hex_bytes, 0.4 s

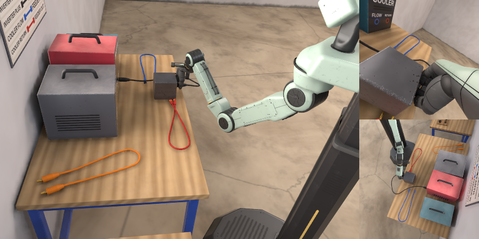R 72 862 1425, -10 99 -2, -10 1 99, 15, tips 15 41 147, 29 75 149, 7 76 149, -14 51 68. Base. Camera 1725, 5 61 79, 100 -8 0

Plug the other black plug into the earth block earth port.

8297FF809800800800FF7800800800800800800800800800800800800801800802
